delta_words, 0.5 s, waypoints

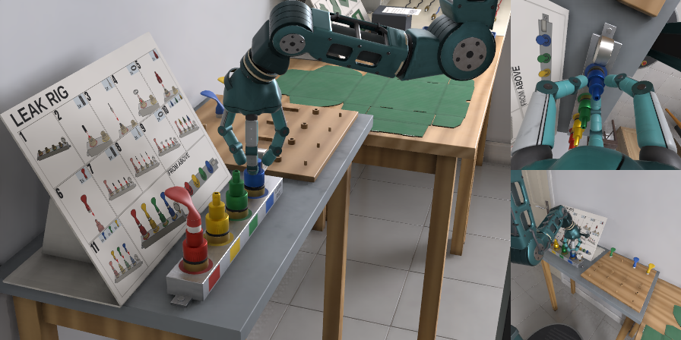R -6 527 1140, 1 100 0, 84 -1 -54, 31, tips 0 -24 152, 21 12 152, -21 12 152. Base. Camera 605, 0 43 90, 100 0 0

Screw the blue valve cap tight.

R left 1 up 1 away 1 ccw 22 tipleft 1 close 1t500500500i500499500m499500501 B500500500
